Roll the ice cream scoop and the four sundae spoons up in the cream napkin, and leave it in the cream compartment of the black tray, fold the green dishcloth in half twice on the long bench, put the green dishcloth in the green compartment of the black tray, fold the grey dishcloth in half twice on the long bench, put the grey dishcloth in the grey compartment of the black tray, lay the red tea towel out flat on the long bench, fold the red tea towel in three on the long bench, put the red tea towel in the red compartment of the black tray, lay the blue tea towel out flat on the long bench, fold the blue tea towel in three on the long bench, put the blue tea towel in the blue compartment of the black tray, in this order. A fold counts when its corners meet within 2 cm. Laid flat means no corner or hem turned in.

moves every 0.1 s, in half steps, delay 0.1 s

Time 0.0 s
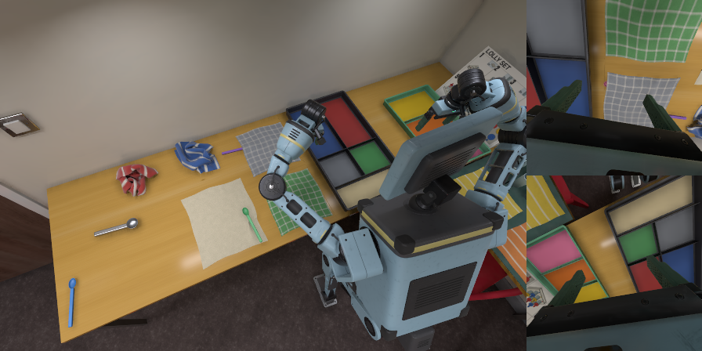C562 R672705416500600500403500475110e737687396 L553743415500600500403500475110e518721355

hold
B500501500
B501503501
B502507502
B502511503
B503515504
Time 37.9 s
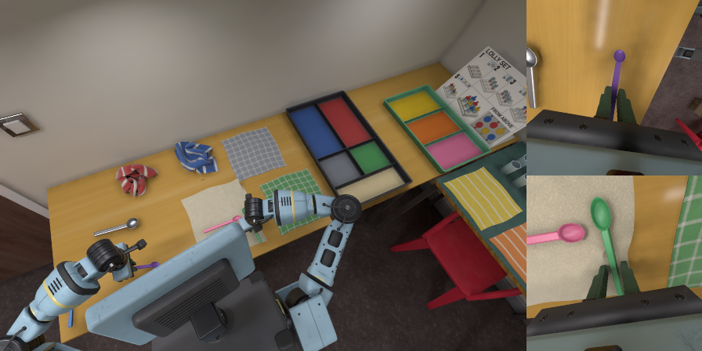C562 R501779334500600500588500547024e577712331 L394759290500600500539500408011e346717231

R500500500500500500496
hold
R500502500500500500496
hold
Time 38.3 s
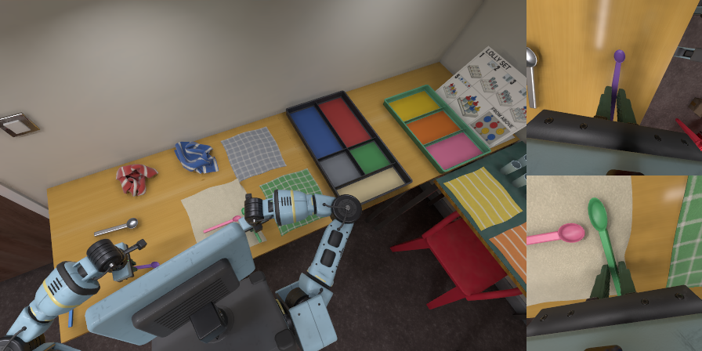C562 R501779334500600500588500547017e577712331 L394759290500600500539500408011e346717231

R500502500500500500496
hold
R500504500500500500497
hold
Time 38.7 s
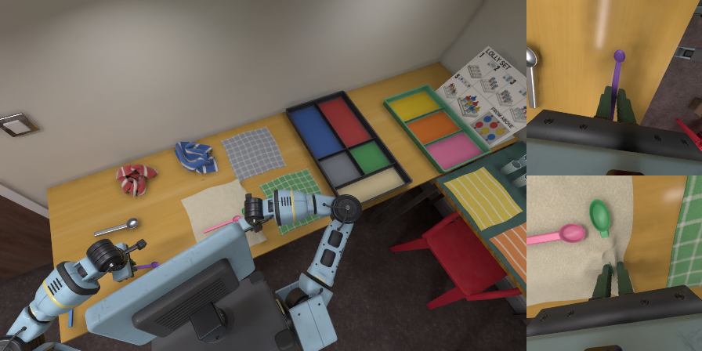C562 R501779334500600500588499547012e577712331 L394759290500600500539500408011e346717231

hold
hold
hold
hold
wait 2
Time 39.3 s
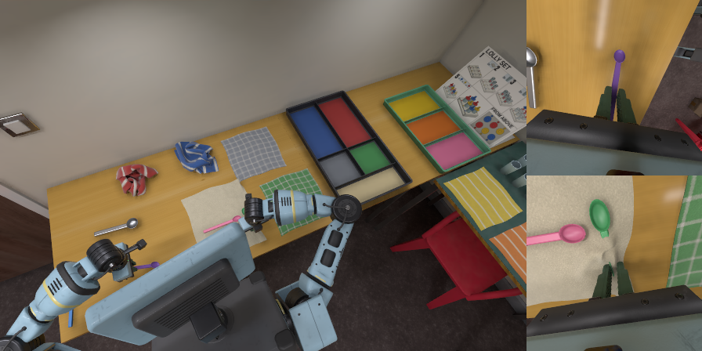C562 R501779334500600501588500547011e577712331 L394759290500600500539500408011e346717231

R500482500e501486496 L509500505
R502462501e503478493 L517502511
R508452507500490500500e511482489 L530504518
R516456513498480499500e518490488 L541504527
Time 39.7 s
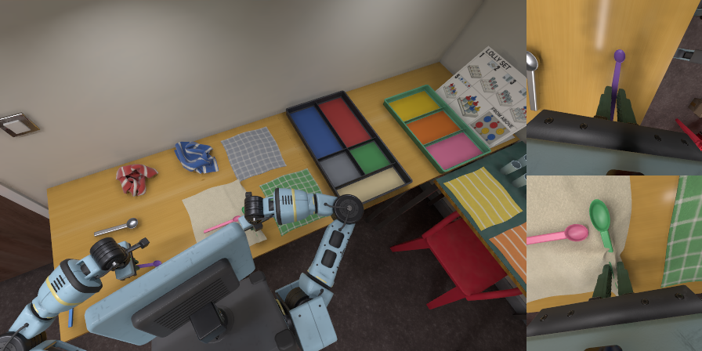C562 R502774334500600500588499548012e578710330 L397759292500600500539500408011e347716233

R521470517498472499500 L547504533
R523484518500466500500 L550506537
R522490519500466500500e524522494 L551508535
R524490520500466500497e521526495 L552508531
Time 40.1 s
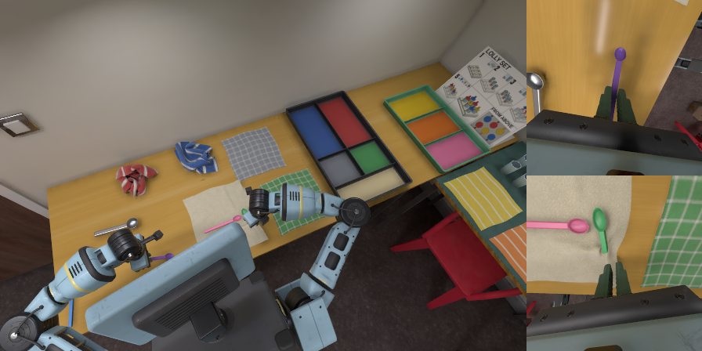C562 R506768338500600500575500566008e582709327 L407760299500600500539500408011e352715244

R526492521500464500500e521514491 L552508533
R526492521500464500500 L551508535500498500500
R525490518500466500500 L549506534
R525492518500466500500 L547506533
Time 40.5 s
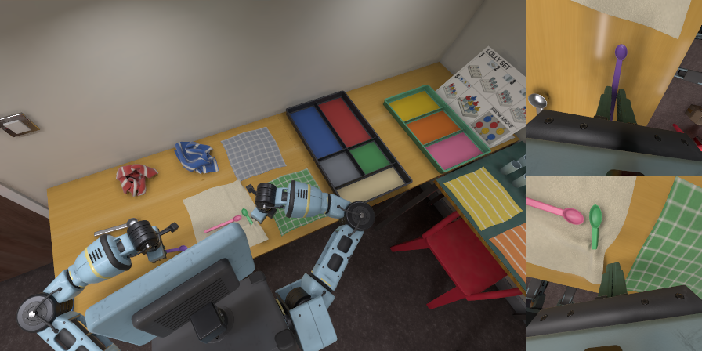C562 R512766343500600500555500584000e586713326 L418762306500600500540500408011e359715255

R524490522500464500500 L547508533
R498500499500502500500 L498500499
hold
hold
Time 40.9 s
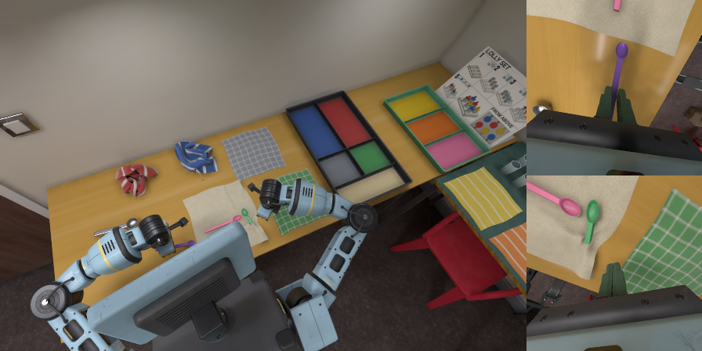C562 R514765344500600499546501589000e589714324 L423762310500600500541500409011e364715262

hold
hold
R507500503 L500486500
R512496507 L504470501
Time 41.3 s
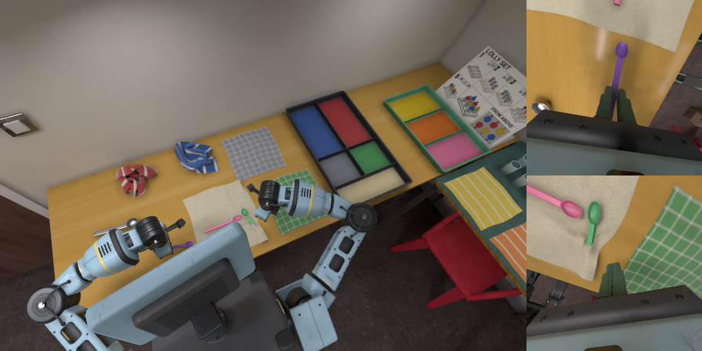C562 R514765344500600500547500588000e588714325 L422762309500600500540500408011e363715260

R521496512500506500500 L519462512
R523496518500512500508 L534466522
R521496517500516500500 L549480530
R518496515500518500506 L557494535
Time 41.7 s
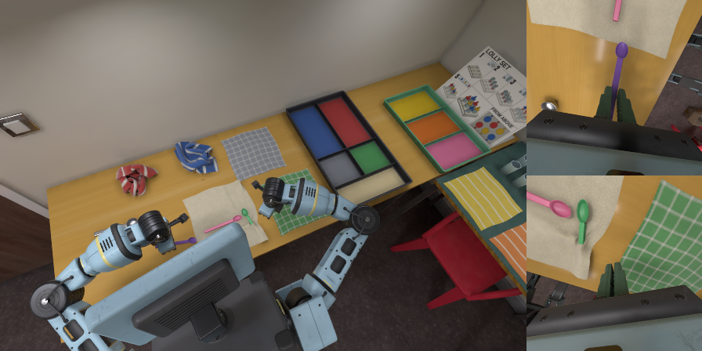C562 R518764347500600500552500585006e591715323 L427755312500600500540500408011e366711263

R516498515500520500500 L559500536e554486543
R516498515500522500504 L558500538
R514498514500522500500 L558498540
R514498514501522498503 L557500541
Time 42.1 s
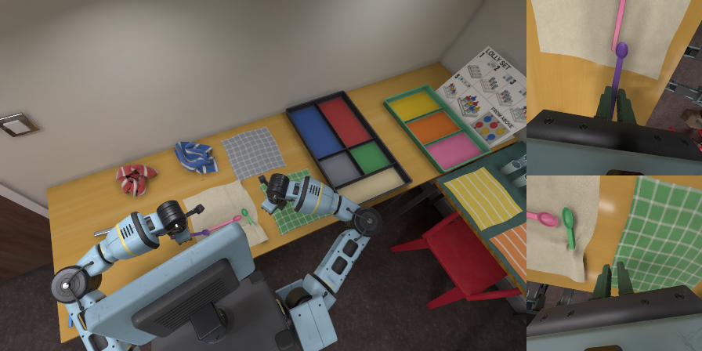C562 R522763350500600500565500576012e593716322 L440754320500600500540500408011e378709273

R513498516501522498500 L557498541500500500500
R513496516500520500503 L558496538
R513496516500520500500 L559496536
R512496513500520500500 L559496536502498501500
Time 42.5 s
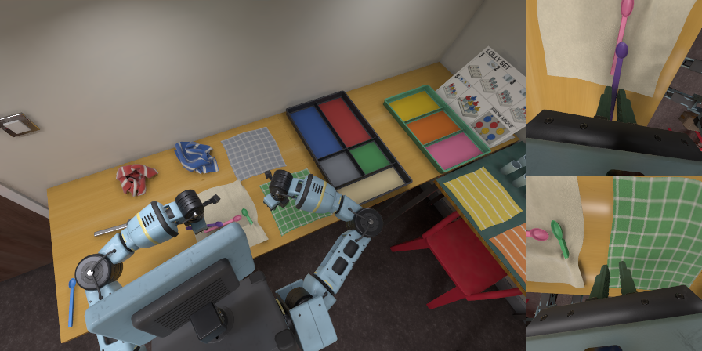C562 R524763354500600500576500565018e593716321 L453754329500600499540499408011e391709281

R509498510500516500500 L560504534
R508498507500510500500e504494495 L558512527
R505500504500506500500 L548514521
R500500500500502500505 L535512516
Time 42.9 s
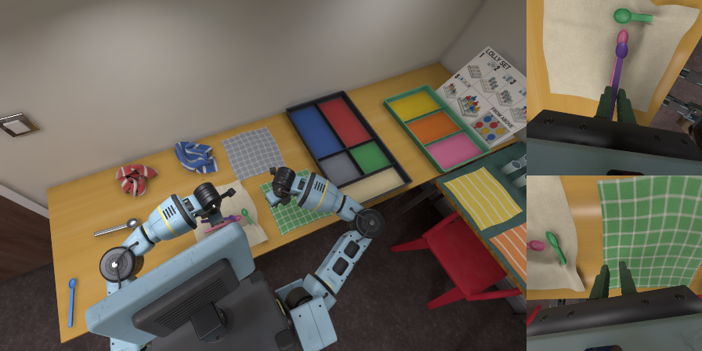C562 R527762356500600499582500557018e594716320 L465755336499600500541500409011e406709286

R500500500 L518506509
R500500500500500500497
hold
hold
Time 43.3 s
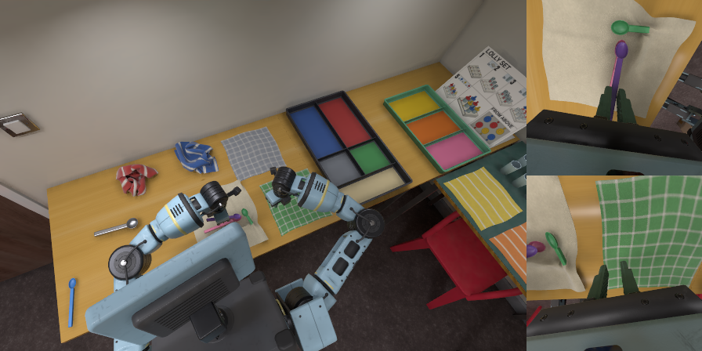C562 R527762356500600499583500556020e594716320 L469756337499600500541500409011e411710287

L500500500
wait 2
L498506499502500494500
L494514500505500487500
L490520498508500479500
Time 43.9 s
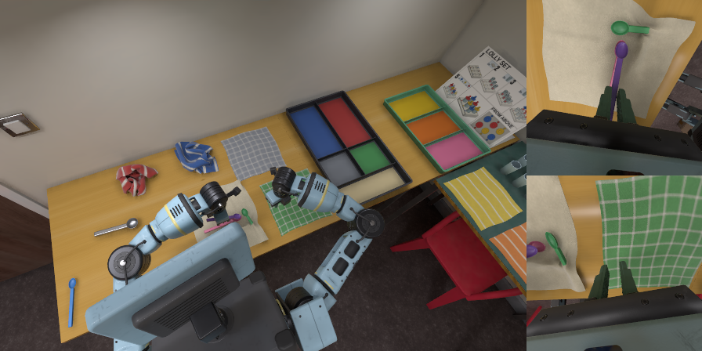C562 R527762356500600499583500556020e594716320 L469757337501600501541500409011e410711287

L489522496510502474500
L489524496513500471500
L487526495513500471500
L489526496512500470500
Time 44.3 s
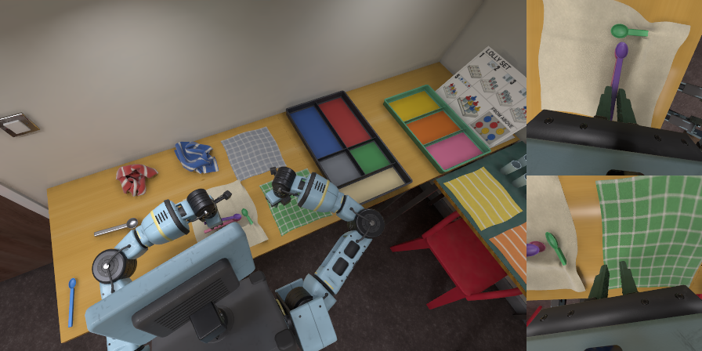C562 R527762356500600499583500556020e594716320 L466761337519598509541500409011e396717285

L493526497511500472500e439540474
L494524498513500473500
L496522499513500471500
L496522499512500470500
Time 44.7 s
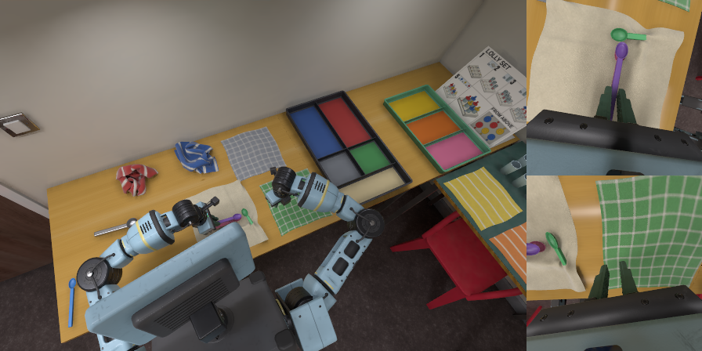C562 R527762356500600499583500556020e594716320 L465767336539590518541500409011e383726279

L496524499511500472500
L496524500512500475500
L496524500510500480500
L498524499505500487500
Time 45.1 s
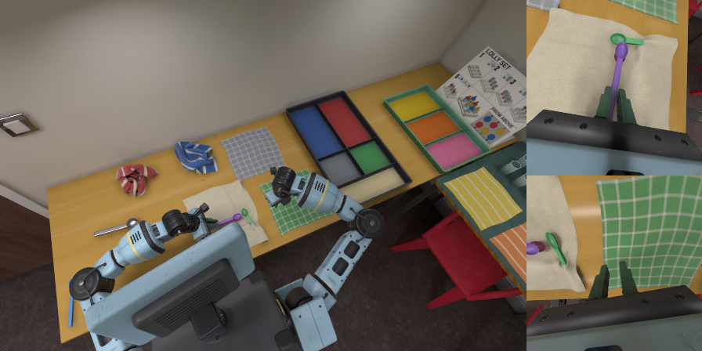C562 R527762356500600499583500556020e594716320 L464772336556578526541500409011e373738273

L500522500
L502514501
hold
hold
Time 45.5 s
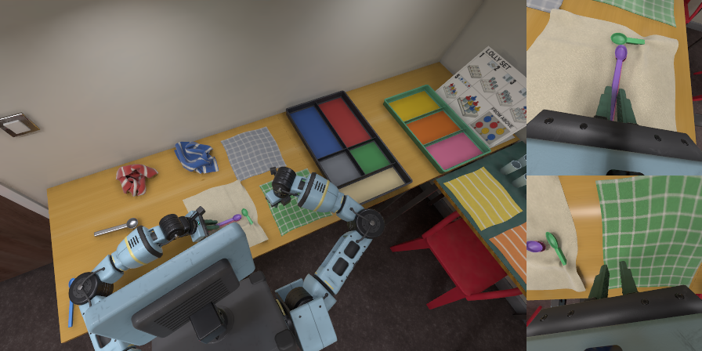C562 R527762355500600499583500556020e594716320 L463775336561574528541500409011e371742271

R499500502 L503504499
L503498499499500502505
hold
L502498501499500502513
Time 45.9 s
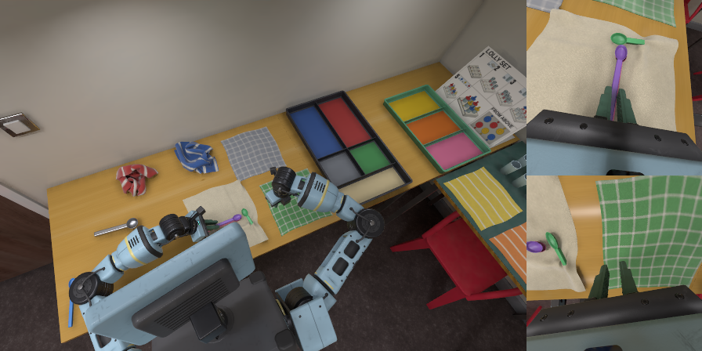C562 R526762356500600499583500556020e594716320 L464775336561574528541500409013e372742271

hold
hold
hold
L493484495499502502500
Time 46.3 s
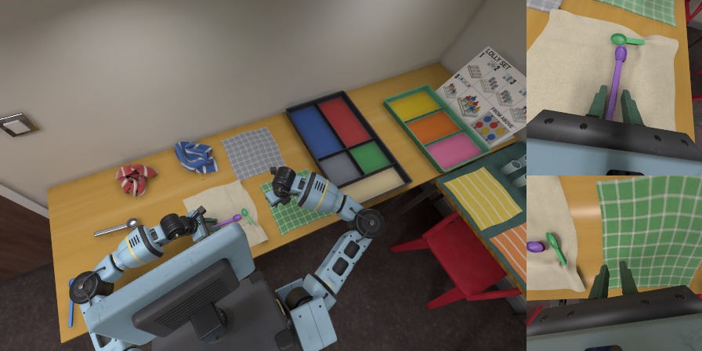C562 R526762356500600499583500556020e594716320 L464775336560575528541500409026e372742271

R496502499 L488468491500504504496
R482504491 L500458483503504510500
R467506485 L521460474507506516496
R453506484 L544476470509504516500
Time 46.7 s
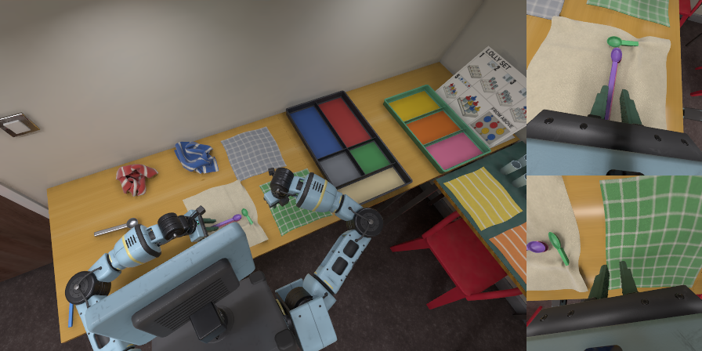C562 R524763354500600499583500556020e593715321 L464768333557577527539504408018e371738271

R443510482502502501500 L560498467511504517496
R441510481 L568506464511504517500e547466533
R443510482500502500505 L572506464511502517496e555460534
R444508483 L578508466511502517500
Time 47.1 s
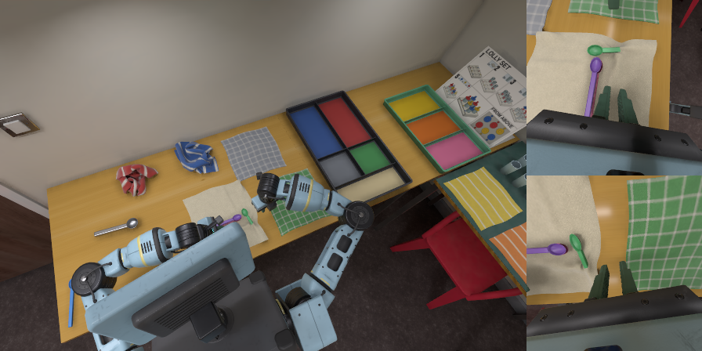C562 R512765350500600500583500555020e586714326 L477767326548582532534516407010e378730277

R444512483500502500500 L579512468511502517497
R445520481500504500497 L573526473509502514500
R445526481e456494519 L563538477508502512497
R455528483 L539542487
